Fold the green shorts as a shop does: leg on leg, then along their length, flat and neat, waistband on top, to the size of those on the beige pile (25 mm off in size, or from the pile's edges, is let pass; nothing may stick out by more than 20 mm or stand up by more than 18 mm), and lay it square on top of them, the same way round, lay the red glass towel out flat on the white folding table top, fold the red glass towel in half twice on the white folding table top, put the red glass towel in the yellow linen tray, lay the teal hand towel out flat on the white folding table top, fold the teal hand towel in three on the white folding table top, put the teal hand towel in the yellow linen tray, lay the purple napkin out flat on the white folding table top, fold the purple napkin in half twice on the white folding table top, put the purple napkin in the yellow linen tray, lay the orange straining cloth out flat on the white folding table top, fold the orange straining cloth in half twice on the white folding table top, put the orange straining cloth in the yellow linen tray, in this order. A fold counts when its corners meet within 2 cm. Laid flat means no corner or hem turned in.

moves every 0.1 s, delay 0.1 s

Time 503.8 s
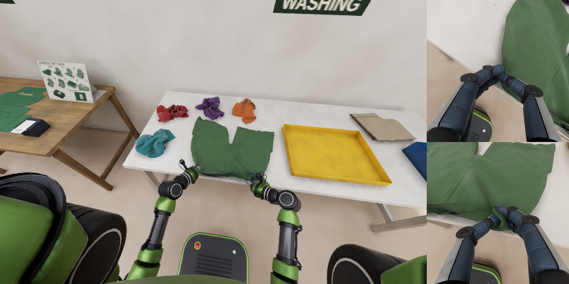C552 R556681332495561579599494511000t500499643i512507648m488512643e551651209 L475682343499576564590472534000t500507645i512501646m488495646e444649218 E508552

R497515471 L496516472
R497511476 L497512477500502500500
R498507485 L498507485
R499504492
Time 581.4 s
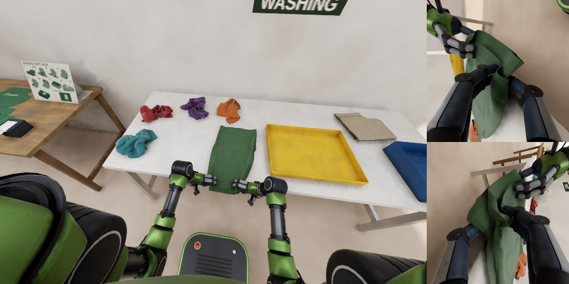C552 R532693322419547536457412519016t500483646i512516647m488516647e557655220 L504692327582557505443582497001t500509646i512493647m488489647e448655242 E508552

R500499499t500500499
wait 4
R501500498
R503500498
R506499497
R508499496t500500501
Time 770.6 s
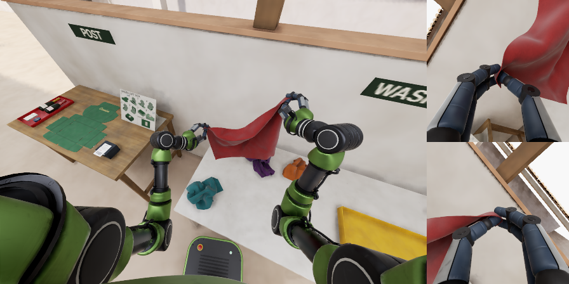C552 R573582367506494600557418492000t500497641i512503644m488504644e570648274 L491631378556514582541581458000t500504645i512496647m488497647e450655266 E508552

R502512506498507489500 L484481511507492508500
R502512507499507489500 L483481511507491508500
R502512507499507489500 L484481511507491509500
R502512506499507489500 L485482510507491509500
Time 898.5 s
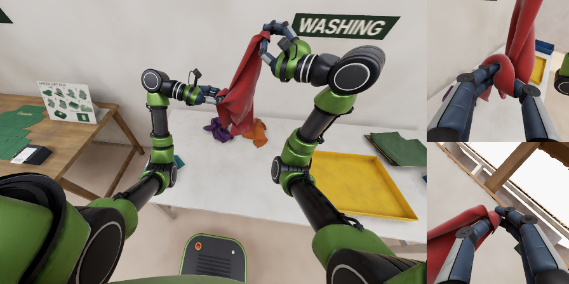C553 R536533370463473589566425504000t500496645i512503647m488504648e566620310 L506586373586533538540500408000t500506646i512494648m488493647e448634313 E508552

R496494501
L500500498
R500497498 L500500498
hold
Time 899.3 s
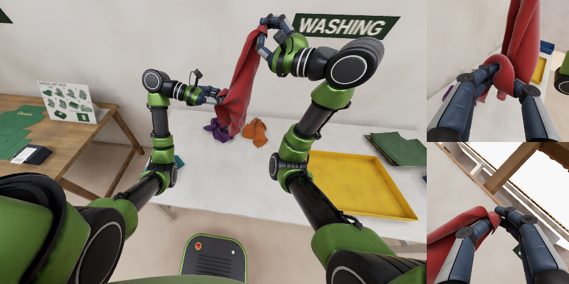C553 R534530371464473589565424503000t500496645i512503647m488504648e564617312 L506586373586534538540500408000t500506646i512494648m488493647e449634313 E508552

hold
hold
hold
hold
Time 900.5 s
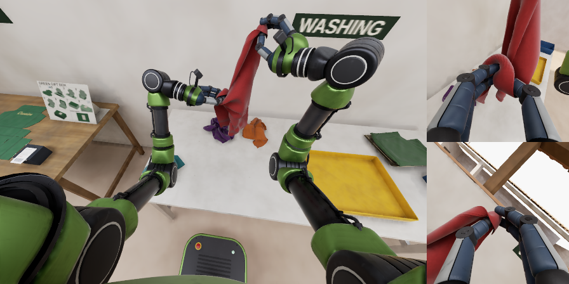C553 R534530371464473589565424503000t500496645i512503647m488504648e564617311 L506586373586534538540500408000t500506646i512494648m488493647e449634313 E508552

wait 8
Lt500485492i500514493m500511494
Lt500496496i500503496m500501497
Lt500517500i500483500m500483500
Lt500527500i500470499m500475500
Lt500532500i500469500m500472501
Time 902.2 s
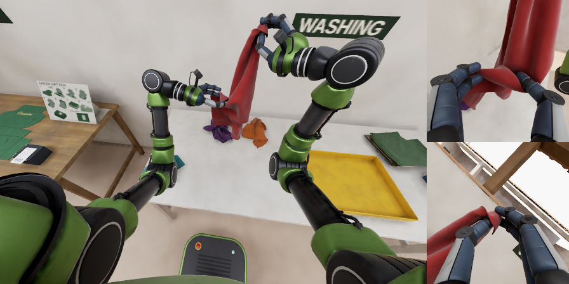C553 R534530371464472589565424503000t500496645i512503647m488504648e564617312 L506587373586534538540500408064t500543645i512461647m488464647e449634313 E508552

Lt500494501i500504500m500504499
Lt500486501i500508500m500508499
Lt500482499i500510499m500512498
Lt500499501i500500501m500500501
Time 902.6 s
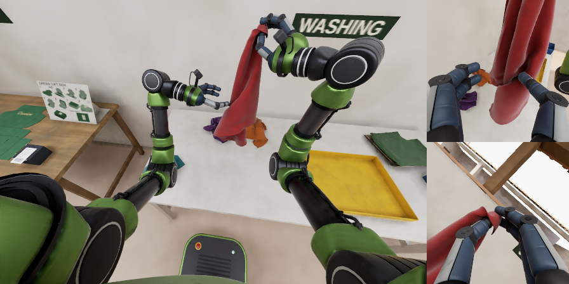C553 R534530371464472589565424503000t500496645i512503647m488504648e564617312 L506587373586534538540500408062t500543645i512463646m488465646e449634313 E508552

Lt500502501i500496501m500493501
hold
Li500497500
hold
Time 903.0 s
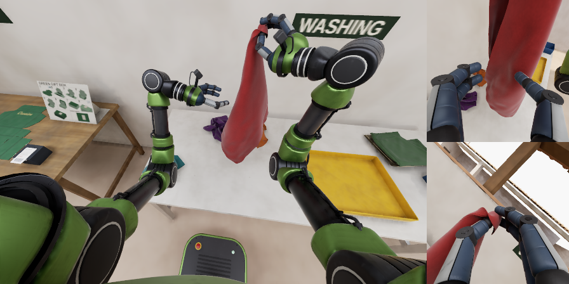C553 R534530371464472589565424503000t500496645i512503647m488504648e564617312 L506586373586534538540500408058t500539645i512463647m488464647e449634313 E508552

hold
hold
hold
hold
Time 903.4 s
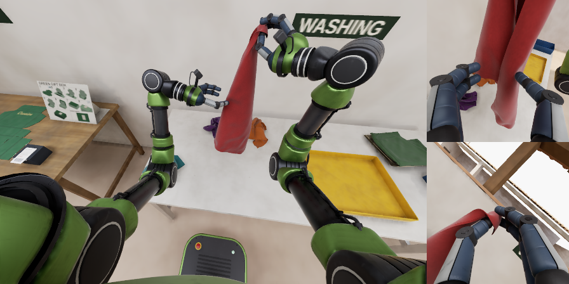C553 R534530371464472589565424503000t500496645i512503647m488504648e564617312 L506586373586534538540500408060t500539645i512462647m488462647e449634313 E508552

hold
L496498497
L491496495
L484493492
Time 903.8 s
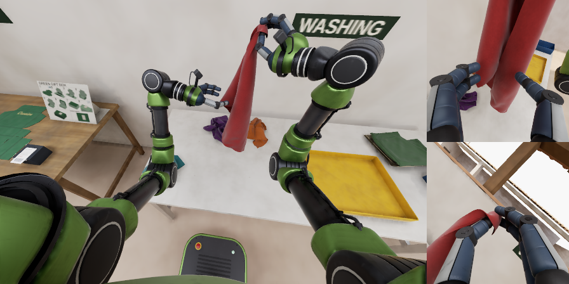C553 R534530371464472589565424503000t500496645i512503647m488504648e564617312 L506586373586534538540500408060t500539645i512462647m488462647e448634313 E508552

L479492489
L476493487500499500500
L475496487t500499500i500501500m500501500
L475501487501497499500
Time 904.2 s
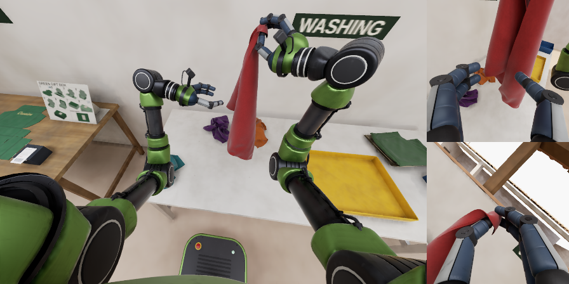C553 R534530371464472589565424503000t500496645i512503647m488504648e564617311 L499584370586534538540500408060t500539645i512462647m488462647e445634312 E508552

L476507487501496498500
L478514488502495497500t500496500i500504500m500503500
L481519489502495497500t500498500i500502500m500502500
L484522491502496497500t500496500i500503500m500503500
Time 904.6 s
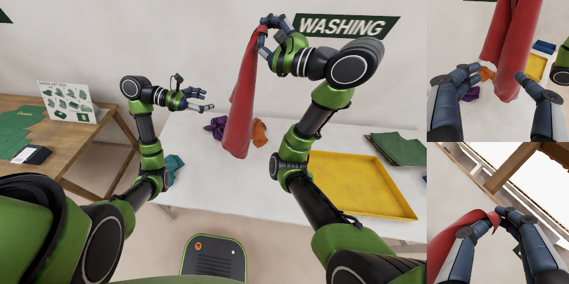C553 R534530371464472589565424503000t500496645i512503647m488504648e564617311 L491586366585532542544500410057t500538645i512463647m488463647e440638307 E508552

L485523492501496497500t500499500i500501500m500501500
L487524492501496497500t500501500
L488525492502496497500t500501500i500501500m500501500
L490526492502496498500
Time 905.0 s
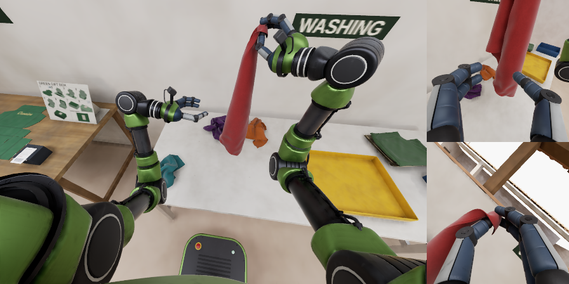C553 R534530371464472589565424503000t500496645i512503647m488504648e564617312 L485594364584528547549500413053t500535645i512465647m488465647e438645297 E508552

L491527493502496498500t500499500
L493527492501496498500t500495499i500504499m500503499
L494528492501496497500t500498500i500502500m500502500
L496528492502497497500t500496500i500504500m500504500
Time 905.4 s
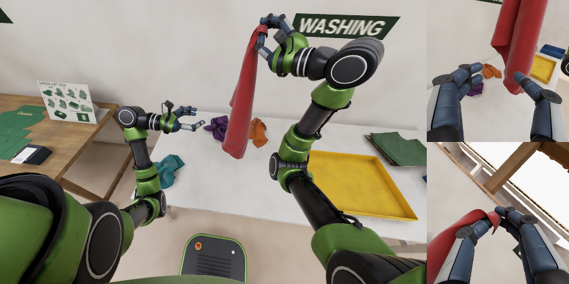C553 R534530371464472589565424503000t500496645i512503647m488504648e564617312 L482604361582524552553501415052t500535645i512466647m488466647e439651286 E508552

L498528493502498497500t500499500i500501500m500502500
L500528493502499497500t500496500i500503500m500503500
L501528493502499497500t500500501i500501500m500501500
L502528493502499497500t500497500i500503500m500503500
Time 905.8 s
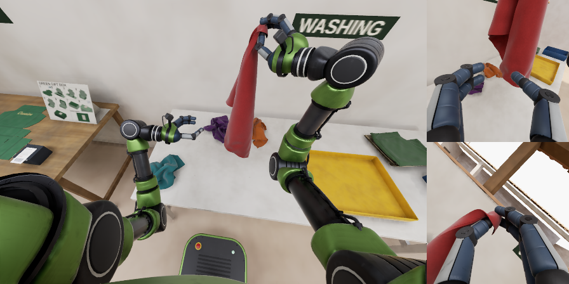C553 R534530371464472589565424503000t500496645i512503647m488504648e564617312 L481614359581520555556500417045t500532645i512469647m488469646e440654276 E508552

L503528493502500497500t500499500i500501500m500500501
L504528493502500497500t500499500m500501500
L505528494502500497500t500499500
L507528494502500497500i500501500m500501500
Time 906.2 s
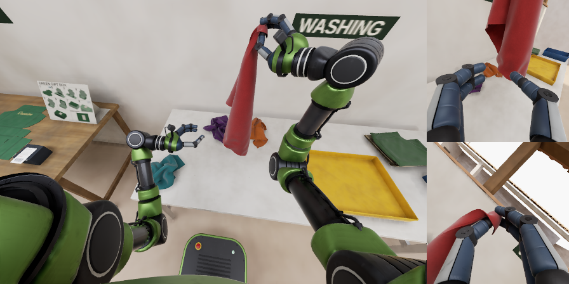C553 R534530371464472589565424503000t500496645i512503647m488504648e564617312 L482624358582515556556500417042t500530645i512471647m488470647e442657266 E508552

L508527495502500497500
L508522495502500498500m500501500
L506517496502500498500
L504509497501500499500
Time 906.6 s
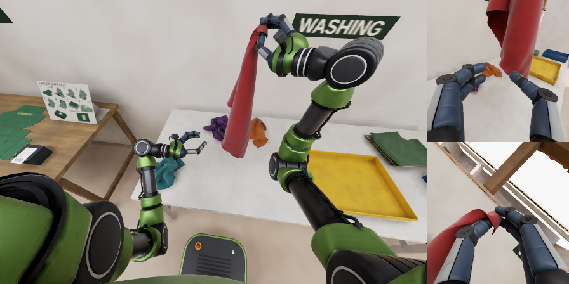C553 R534530372464472589565424503000t500496645i512503647m488504648e564617312 L484633356582511556556500417041t500529645i512472647m488471647e444658260 E508552

hold
hold
L500500499
hold
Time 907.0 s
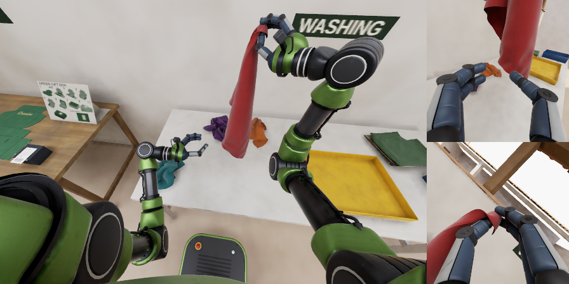C553 R534530372464472589565424503000t500496645i512503647m488504648e564617312 L485635356582509556556500417040t500529645i512472647m488472647e444658258 E508552

hold
hold
hold
hold
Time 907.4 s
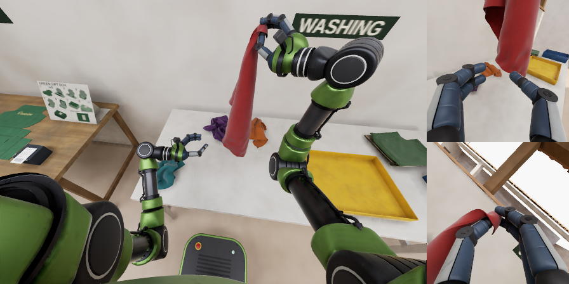C553 R534530372464472589565424503000t500496645i512503647m488504648e564617312 L485636356582509556556500417040t500529645i512472647m488472647e444658258 E508552

hold
hold
hold
hold
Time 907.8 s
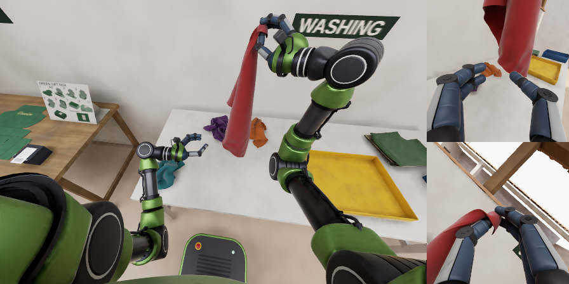C553 R534530372464472589565424503000t500496645i512503647m488504648e564617312 L485636356582509556556500417040t500529645i512472647m488472647e444658258 E508552

hold
hold
hold
hold
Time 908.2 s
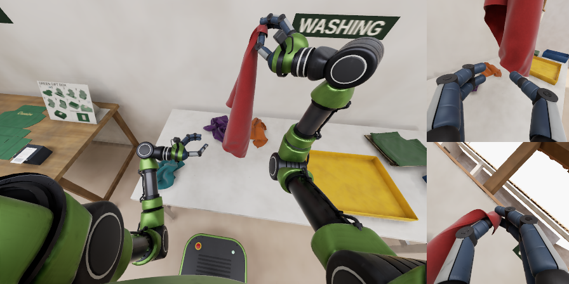C553 R534530372464472589565424503000t500496645i512503647m488504648e564617312 L485636356582509556556500417040t500529645i512472647m488472647e444658258 E508552

hold
hold
hold
hold
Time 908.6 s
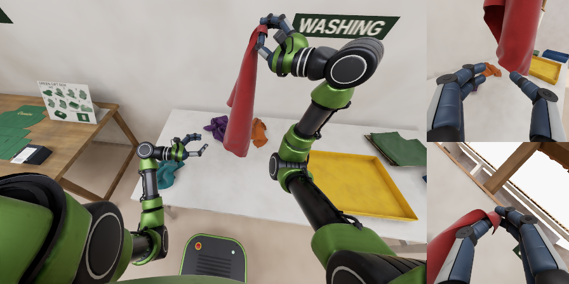C553 R534530372464472589565424503000t500496645i512503647m488504648e564617312 L485636356582509556556500417040t500529645i512472647m488472647e444658258 E508552

hold
hold
hold
hold
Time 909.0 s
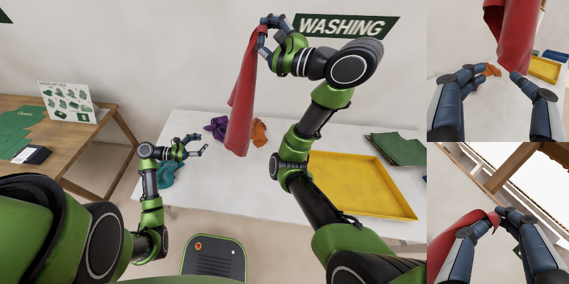C553 R534530372464472589565424503000t500496645i512503647m488504648e564617312 L485636356582509556556500417040t500529645i512472647m488472647e444658258 E508552

hold
hold
hold
hold
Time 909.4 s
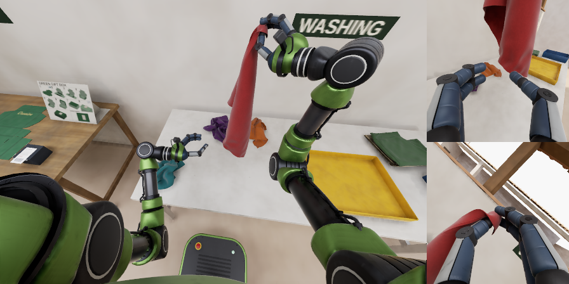C553 R534530372464472589565424503000t500496645i512503647m488504648e564617312 L485636356582509556556500417040t500529645i512472647m488472647e444658258 E508552

hold
hold
hold
hold
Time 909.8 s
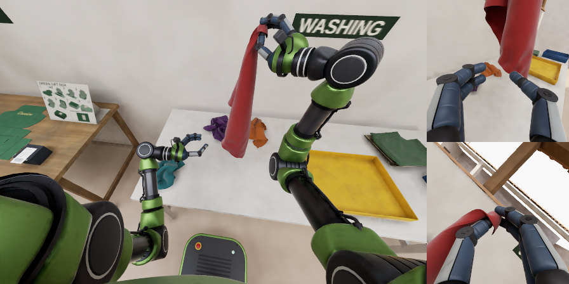C553 R534530372464472589565424503000t500496645i512503647m488504648e564617312 L485636356582509556556500417040t500529645i512472647m488472647e444658258 E508552

hold
hold
hold
hold
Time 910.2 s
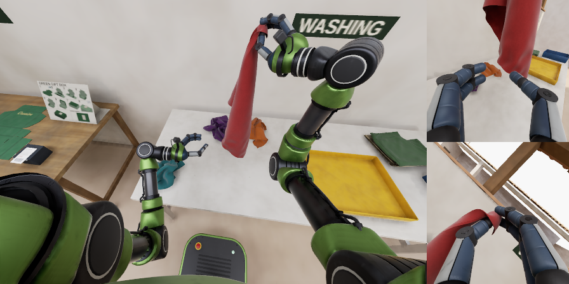C553 R534530372464472589565424503000t500496645i512503647m488504648e564617312 L485636356582509556556500417040t500529645i512472647m488472647e444658258 E508552

hold
hold
hold
hold
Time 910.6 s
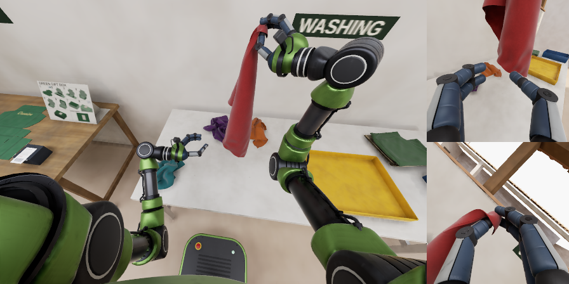C553 R534530372464472589565424503000t500496645i512503647m488504648e564617312 L485636356582509556556500417040t500529645i512472647m488472647e444658258 E508552

hold
hold
hold
hold
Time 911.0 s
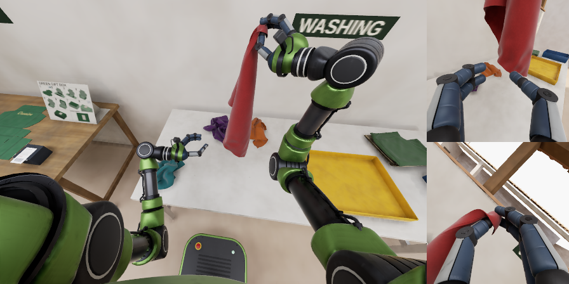C553 R534530372464472589565424503000t500496645i512503647m488504648e564617312 L485636356582509556556500417040t500529645i512472647m488472647e444658258 E508552

hold
hold
hold
hold
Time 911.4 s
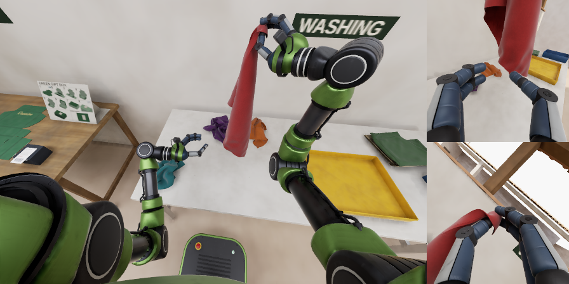C553 R534530372464472589565424503000t500496645i512503647m488504648e564617312 L485636356582509556556500417040t500529645i512472647m488472647e444658258 E508552

hold
hold
hold
hold
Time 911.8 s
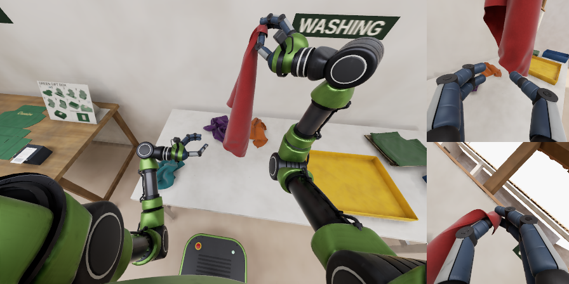C553 R534530372464472589565424503000t500496645i512503647m488504648e564617312 L485636356582509556556500417040t500529645i512472647m488472647e444658258 E508552

hold
hold
hold
hold
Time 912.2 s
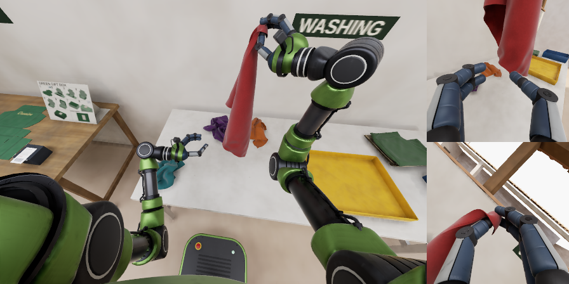C553 R534530372464472589565424503000t500496645i512503647m488504648e564617312 L485636356582509556556500417040t500529645i512472647m488472647e444658258 E508552

hold
hold
hold
hold
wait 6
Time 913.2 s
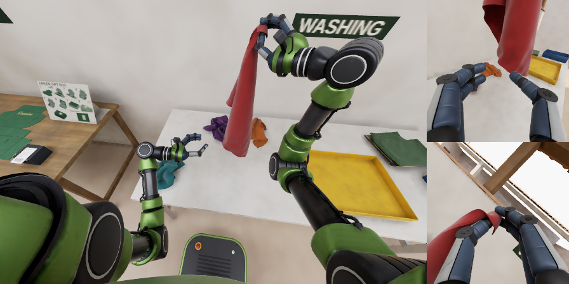C553 R534530372464472589565424503000t500496645i512503647m488504648e564617312 L485636356582509556556500417040t500529645i512472647m488472647e444658258 E508552

hold
hold
hold
hold
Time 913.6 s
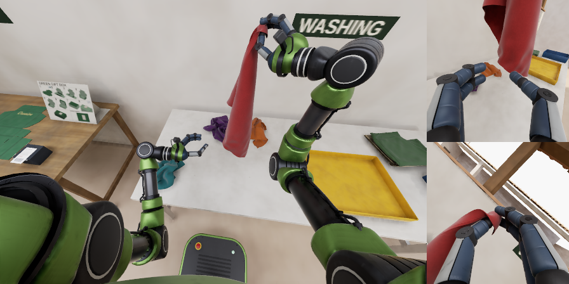C553 R534530372464472589565424503000t500496645i512503647m488504648e564617312 L485636356582509556556500417040t500529645i512472647m488472647e444658258 E508552

hold
hold
hold
hold
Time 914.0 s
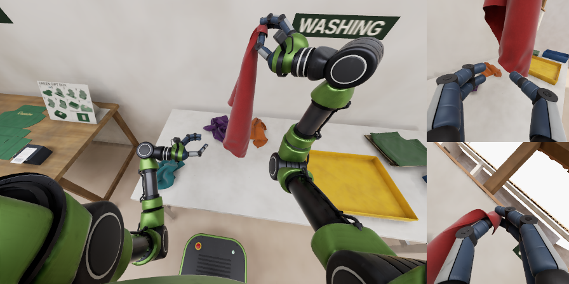C553 R534530372464472589565424503000t500496645i512503647m488504648e564617312 L485636356582509556556500417040t500529645i512472647m488472647e444658258 E508552

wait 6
R502500498500500501500 L502500503500501500500
R504500498500499502500 L504501507501502499500
R507500498500499503500 L507502513501504499500
R509500498500499504500 L509503516501506499500
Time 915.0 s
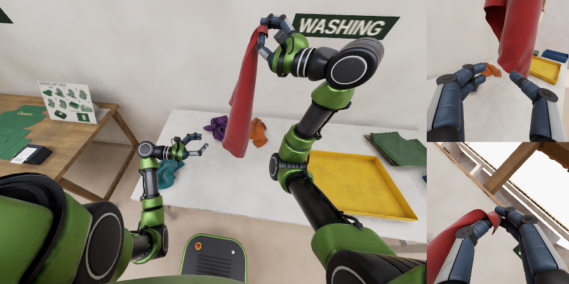C552 R534530371464472589566425503000t500496645i512503647m488504648e565618312 L486636357583509555556500417040t500529645i512472647m488472647e444658259 E508552

R511500497500499504500 L510503519501507499500
R511500497500498504500 L511504519501507498500
R511500497500498504500 L512504519501506498500
R511500497500498505500 L513504518501506498500
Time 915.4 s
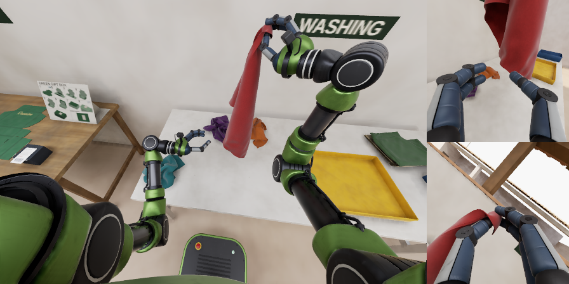C553 R537530371464471588569428505000t500496645i512503647m488504648e568619310 L489637363587507549549500413040t500529645i512472647m488472647e443656268 E508552

R511499497500499505500 L514504518501506499500
R512499497500499505500 L514504517501507499500
R511499497500498505500 L515504517501506499500
R511500497500497504500 L515504517501505499500
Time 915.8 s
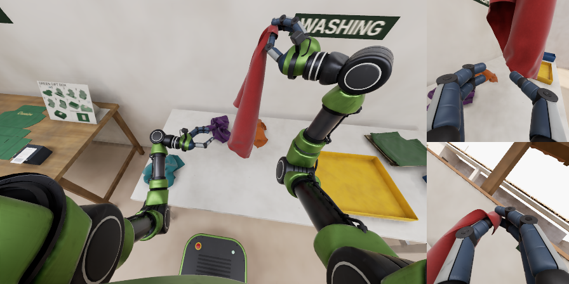C553 R541530371464469588573432506000t500496645i512503647m488504648e571620308 L494639370591504542542500409040t500529645i512472647m488472647e443654278 E508552

R511499497500497504500 L516504516500505499500
R511499497500497504500 L516504515500505499500
R511499497499497505500 L517504514500505499500
R511500497499497505500 L518504514501505499500
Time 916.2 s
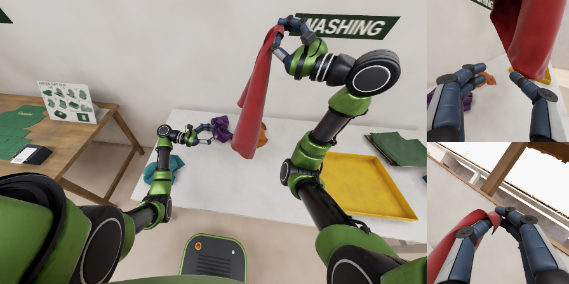C553 R545530370463467587576436509000t500496645i512503647m488504648e575622306 L499640376593503536536500407040t500529645i512472647m488472647e444651286 E508552

R511499497500498504500 L518503513501505499500
R510499497500498504500 L518503512500504499500
R508499497500498504500 L515503510500503499500
R506499498500498503500 L512502507500503499500
